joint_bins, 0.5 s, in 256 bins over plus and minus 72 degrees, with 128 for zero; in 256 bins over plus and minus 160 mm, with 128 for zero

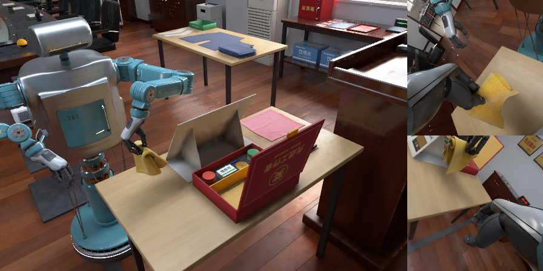R joints 121 58 -124 137 53 -47 60, 419 -163 141, 0 1 -100, 82 57 0, 35, tips 15 22 125, 21 72 125, 4 72 125. L joints 93 36 -72 101 91 -82 -31, 497 115 209, 15 26 -95, 2 96 26, 5, tips 16 -29 125, 21 -49 125, 5 -49 126. Torso joints 258. Base. Camera 1433 -165 854, -73 43 -53, 53 84 -5

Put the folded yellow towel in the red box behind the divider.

128 129 128 128 128 128 127 93 128 128 128 128 128 128 128 128 128 128 127 128 128 128 128 129 1 128 128 128 128 128 128 128 128 128 128 158 230 113
